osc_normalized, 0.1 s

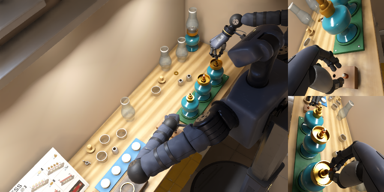R 440 -309 232, -1 0 -100, 36 93 0, 6, tips 16 34 124, 24 55 126, 6 56 126, -10 42 59, -21 41 53. L 351 133 79, 0 0 -100, -63 78 0, 21, tips 15 -29 124, 24 -65 125, 7 -65 125, -10 -40 66, -21 -39 60. Base. Camera -246 708 1479, 50 -34 -79, -68 -73 -11

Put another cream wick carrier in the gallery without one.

[-0.001, -0.001, -0.028, 0.006, 0.002, 0.000, 1.00, 0.000, 0.000, 0.000, 0.000, 0.000, 0.000, 0.000, 0.000, 0.000, 0.000, 0.000, 0.000, 0.000, 0.000, 0.000, 0.000, 0.000, -0.060, 0.000, 0.000, 0.000, 0.57, 0.000, 0.000, 0.000, 0.000, 0.000, 0.000, 0.000, 0.000, 0.000, 0.000, 0.000, 0.000, 0.000, 0.000, 0.000, 0.000, 0.000, 0.000]
